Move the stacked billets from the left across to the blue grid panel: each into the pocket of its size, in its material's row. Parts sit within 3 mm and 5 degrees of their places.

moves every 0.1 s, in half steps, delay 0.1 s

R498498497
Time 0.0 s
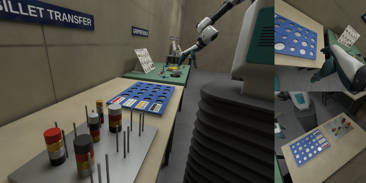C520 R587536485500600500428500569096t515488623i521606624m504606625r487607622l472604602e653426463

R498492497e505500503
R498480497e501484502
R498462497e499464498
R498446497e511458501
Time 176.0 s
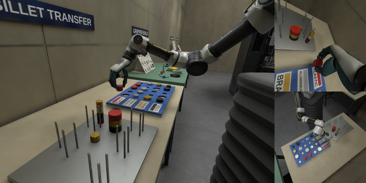C520 R481556426500600500414500449027t515525624i524566625m506566625r490543556l478542551e577521422

R524524611500532500500t501518495
R524524611500532500500
R524524611501534502500
R524524611503532500500t501521494i499490497m500490496
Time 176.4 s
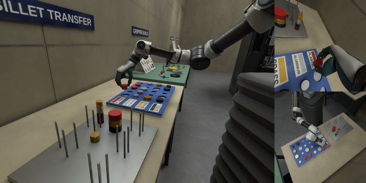C520 R485562448500600499405500469027t515525624i524566625m506566625r490543556l478542551e582516429

R523528609503532500500
R522530605500530500500t502524493i498489497m500488496
R519536585500526500500t502526491i498487496m500487495
R514536563503520500500t502529490i498486495m500486494
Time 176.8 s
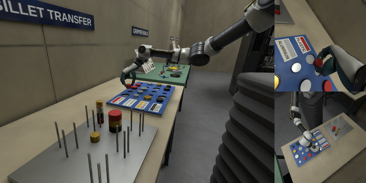C520 R490568470500600499400500490026t515525624i524566625m506566625r490543556l478542551e579512431

R508530529503510500500
R505518509t502528491i498486496
R502508496t502527491i498487496m500486495
R502504496t501520494i498491497m500490496r500500499
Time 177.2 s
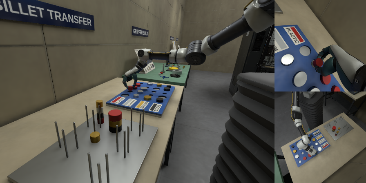C520 R491575477500600500400500497026t515525624i524565625m506566625r490543556l478542551e576512429

Rt501517496i498492498m500491497
Rt501516496i498493498m499492497
hold
hold
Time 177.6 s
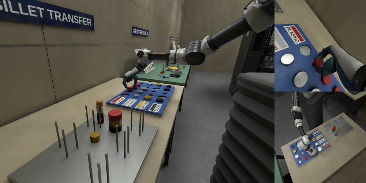C520 R491575477500600500400500497027t515524624i524566625m506566625r490543555l478542551e575512429

Rt501518495i499492498m500491497
Rt501519495i499491498
Rt501520494m500490496
R503494495i499490497
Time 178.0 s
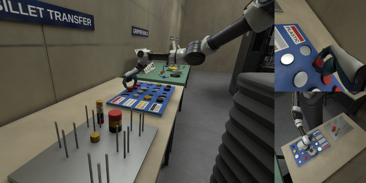C520 R491575477500600500400500497027t515525624i524566625m506566625r490543555l478542551e575512429

hold
R503494495
hold
hold
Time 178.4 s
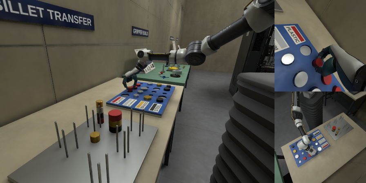C520 R491575476500600500400500496026t515525624i524566625m506566625r490543555l478542551e576512429

hold
R502496496t501521494
R500498497
R500502497
R502506496
R503508495
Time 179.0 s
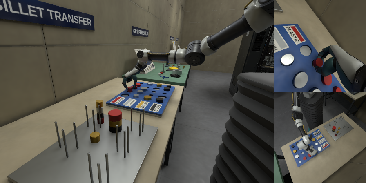C520 R491576476500600500400500497026t515525624i524566625m506566625r490543555l478542551e575512428

R502506496
R503506498
R503506498
R503504495
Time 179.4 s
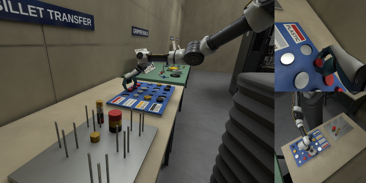C520 R491579476500600500400500496026t515525624i524566625m506566625r490543555l478542551e573512427

R503500495
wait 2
Rt501513497i499494499m500493498
R503494498t500503500i500499500m500498500
Rt500498500i500502500m500502500
R503490498t500497500i500503500m500504500
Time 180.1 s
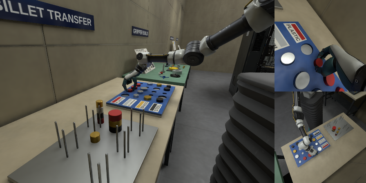C520 R491579476500600500400500497028t515523624i525566626m506567626r490543555l478542551e573512427

R503472498t500494500i500508500m500508500r500499501l500500501
R501452492t500489500i500513500m500512500r500498504l500498504
R498442466500492500500t500493500i499510500m500509500r500497505l501497504
R493444437500482500500r500499506l500499503
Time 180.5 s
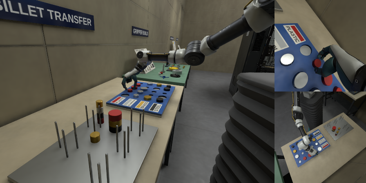C520 R490574476500600500400500496046t515516624i525577626m506577626r490541558l478541553e578512430

R486452409500474500500l501498503
R483458396500468500500r500500502l501498503
R482466387500466500500r500500502l501499503
R480470385499466498500r500500502
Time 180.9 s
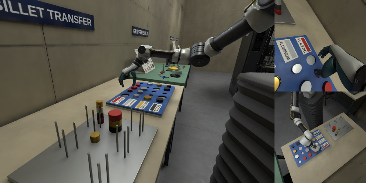C520 R487565458500600501402500478051t515514624i524579625m506579626r490541563l479538557e582515430

R479472387497466500500r500500502
R479470387497466500500r500500502l500500501
R480472388498466501500l500500501
R480470385500466500500l500500501
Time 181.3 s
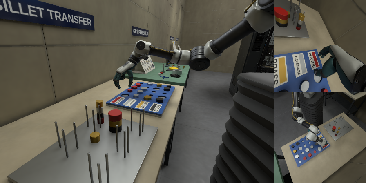C520 R483560436500600500410500456051t515514624i523579625m506580626r490540565l479539558e578520423

R480470385500466500500
R480470385500466500500
R479472387500466500500
R480472388500466500500
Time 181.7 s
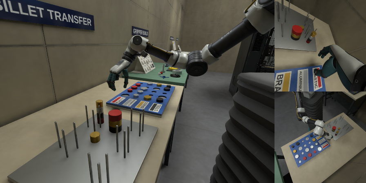C520 R478555414500600500423500437051t515514624i523579625m506580626r490541566l479539559e569525412

R479470387499466498500
R480472385499466498500
R479480384500466500500
R480492385500466500500
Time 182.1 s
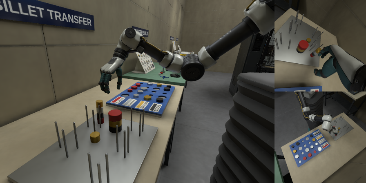C520 R474550392500600500440500420051t515514624i523579625m506580626r490541566l479539559e558526395

R480500385500466500500
R483506388500466500500
R486522402500470500500
R487540416500474500500
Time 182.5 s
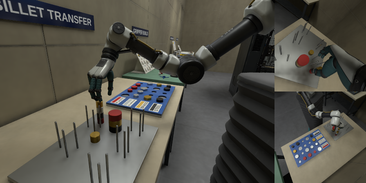C520 R469551370500600500460500408051t515514624i523579625m506580626r490541566l479539559e550523378

R488564428500478500500
R489578435500480503500
R492578448500486503500
R496564463500490503500
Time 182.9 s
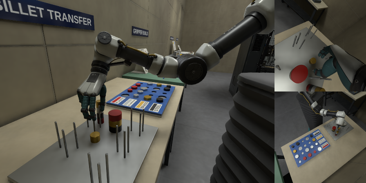C520 R466565356500600500474500403051t515514624i523579625m506580626r490541566l479539559e547521369

R499544480
R501526492500498500500
R502510499
hold
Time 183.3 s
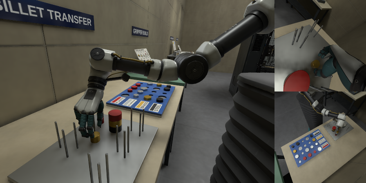C520 R466574352500600500477500403051t515514624i523579625m506580626r490541566l479539559e546520367

R502500499
R502498499
hold
hold
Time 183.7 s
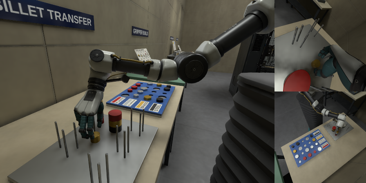C520 R465574352500600500477500403051t515514624i523579625m506580626r490541566l479539559e546520368

hold
hold
R503498500
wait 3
R502508499t500506500i500494500m500493500
R500520500t500512500i500488500m500487500
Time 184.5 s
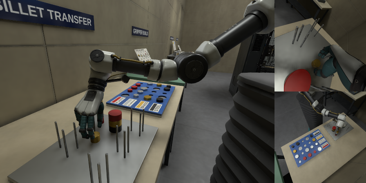C520 R466575353500600500477500403050t515514624i523579625m506579626r490541566l479539559e546520368

R500522500t500512500i500488500m500487500
R502516499t500511500m500494500
Rt500503500i500494500m500500499
R503502498t501514497i499492498m500492497r500500499l500501499
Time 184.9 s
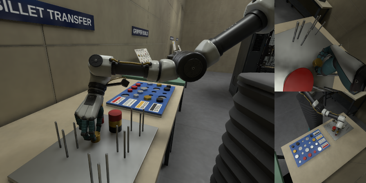C520 R465579353500600500477500403029t515525625i524568626m506568626r490541566l479539559e545519368

Rt503530489i498484495m500483493r500500497l501501498
Rt505541480i497478491m499478490l501500497
Rt505539482i497480492m499480491r500500497l501500497
R502494499t505539482i497479492m499478491r500500497
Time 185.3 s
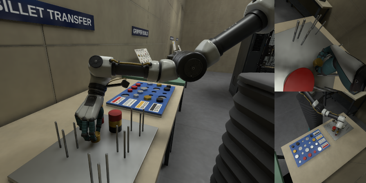C520 R465579353500600500477500403025t515526624i524566625m505566625r490541563l479539557e545518368

R503474500t505538483i497479493m500479492l500500498
R505448503t505536485i497480493m500480492r500500497l500500498
R511416517501504502500t504532488i497482495m500483493l500500498
R516396530500506500500t503527490i498484495m500485494r500501497l500501498
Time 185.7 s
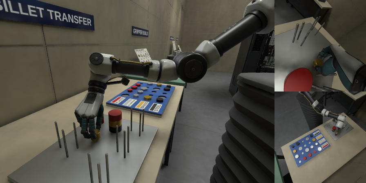C520 R466573354500600500477500403025t515526624i523567625m505566626r490540560l479539554e547521369

R522390544500508500500t501524492i499486496m500487495l500501498
R528400554500510500500t501521494i499488497m501488496r500501498
R539430571500510500500t500518495i498489497m501490496r499501498l500501499
R546460586499510498500t500517495i498490497l500501499
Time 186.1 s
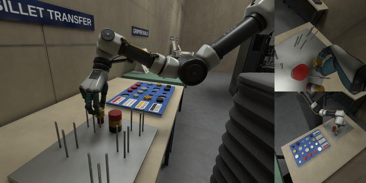C520 R470554363499600500471500404026t516525624i524566626m506566626r490541557l479540552e551524377

R554476597t500517496i499491498m500491497r499501499
R560480601t501520494i499490497m499490496r500501499
R564480600t502527491i498487496m499487495
R568480599502496499500
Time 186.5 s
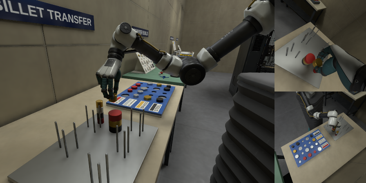C520 R481550382500600500468500405026t515525624i524566626m506566626r490542556l478541551e561527397

R569480596502490499500t502529490i498486495m500486494
R572480594500486500500t503529490i498485495m500485494
R573480592499482498500
R576480593499478498500
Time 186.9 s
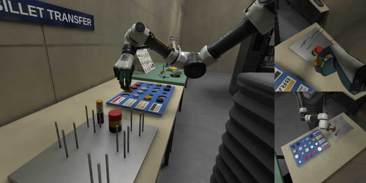C520 R495547402499600500474500403026t515525624i525566625m507566626r490543556l478541551e574521420

R579484590499472498500t502527491i497486496m499486495
R579490586500470500500i497487496m499487495
R569500570500472500500t502525492
R555508553500476500500t502523493i498488496m500488495
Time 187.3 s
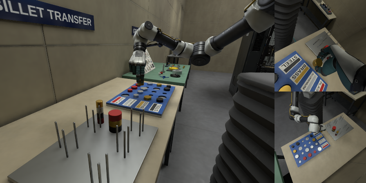C520 R510545419500600500493500400026t515525624i524566626m506566626r490543556l478541551e587508436

R531508526i499488497m500489496
R512502508t502522494i499489497
hold
hold
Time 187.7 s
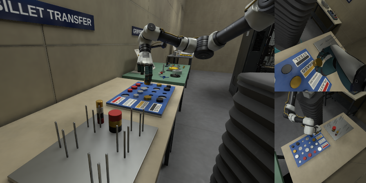C520 R515547424500600500501500400026t515525624i525566626m506566626r490543556l478541551e590505439

Rt502521494
Rm500490496
B499499501
R500496497500498500500t502522494m500489496 B497495502
